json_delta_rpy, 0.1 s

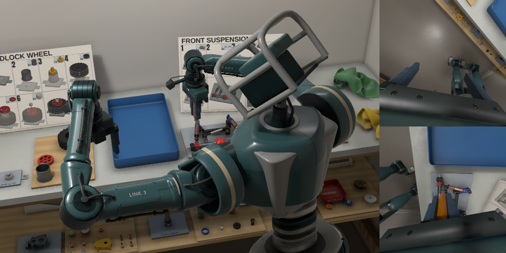R 505 -97 159, 0 0 -100, 97 -23 0, 20. L 339 372 308, 0 0 -100, 0 -100 0, 110. Base. Camera -733 849 1213, 65 -49 -58, -61 -79 -3

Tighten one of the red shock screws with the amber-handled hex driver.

{"right": {"position": {"x": 0.5, "y": -0.2, "z": 0.3}, "rotation": {"roll": 0.0, "pitch": -0.2, "yaw": 11.1}, "grip": 0.14}}
